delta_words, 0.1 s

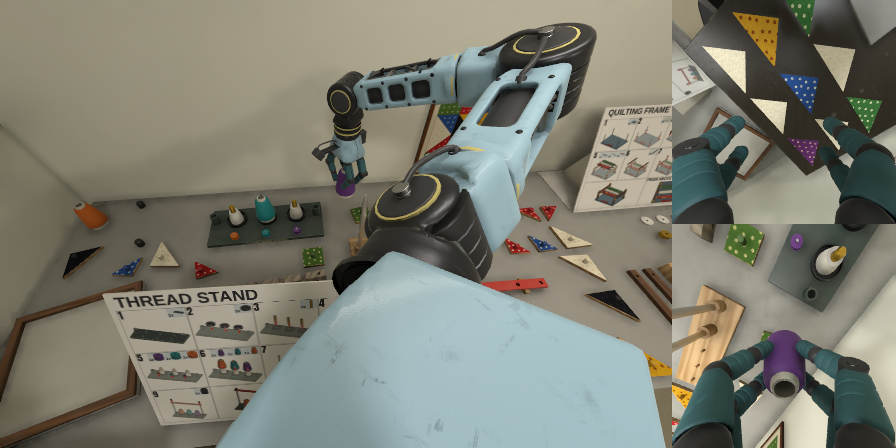R 26 473 520, 0 100 0, -59 0 81, 21, tips 19 -17 130, 19 20 131, -19 20 130, -19 -20 130. L -483 316 -188, 0 100 0, -55 0 -83, 80, tips 18 48 131, 19 -48 131, -19 -49 131, -19 48 131. Base. Head -64 52. Camera 629, 0 79 61, 100 0 0

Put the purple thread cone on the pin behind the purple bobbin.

R left 57 down 1 near 3 tipaway 0 close 15t499514495i501475489m501479492r501521492 L right 0 open 1t500500500i500500500m500500500r500500500 B500500500
